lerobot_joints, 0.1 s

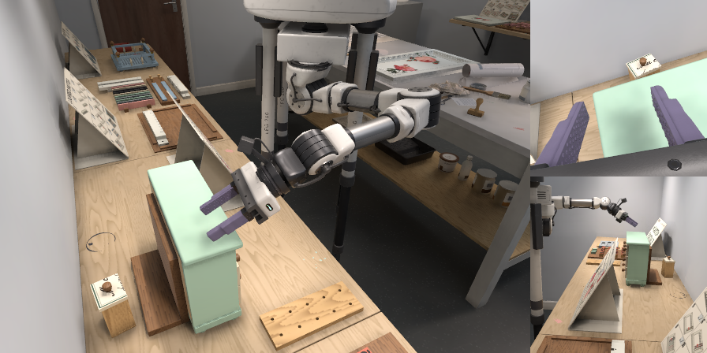R joints -60 101 87 101 51 36 30, 840 -89 286, 44 -75 -50, -85 -53 3, 63. Torso joints 683. Base. Camera 1310 128 718, -81 -20 -55, -24 97 0
{"j1.pos": -59.9, "j2.pos": 100.7, "j3.pos": 86.6, "j4.pos": 100.5, "j5.pos": 51.3, "j6.pos": 35.8, "j7.pos": 30.1, "grip.pos": 57, "t1.pos": 683.1, "forward.pos": 0.0, "left.pos": 0.0, "turn_left.pos": 0.0}

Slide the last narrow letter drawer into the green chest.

{"j1.pos": -50.4, "j2.pos": 107.6, "j3.pos": 90.9, "j4.pos": 94.7, "j5.pos": 52.0, "j6.pos": 37.6, "j7.pos": 22.6, "grip.pos": 67, "t1.pos": 683.0, "forward.pos": -0.1, "left.pos": 0.0, "turn_left.pos": 0.0}
